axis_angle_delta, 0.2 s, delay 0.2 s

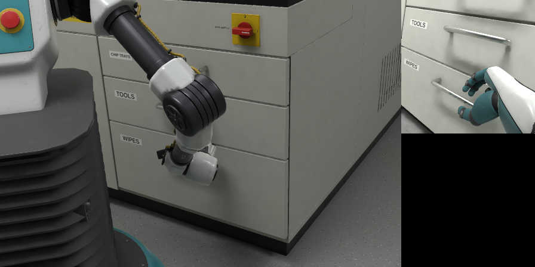R 333 -393 336, 67 14 -73, 71 -41 57, 29, tips 15 25 124, 24 69 125, 6 68 125, -10 40 67, -21 39 60. Camera -1017 -198 1030, 90 -15 -41, -19 -98 -6

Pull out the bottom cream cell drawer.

position: 0.8 -0.9 -1.7; rotation: 0.02 0.71 -0.70 0.1; gripper: 2.9; thumb: 0.0 0.0 0.0; index: 0.0 0.0 0.0; middle: 0.0 0.0 0.0; ring: 0.0 0.1 -0.1; little: -0.1 0.0 0.0
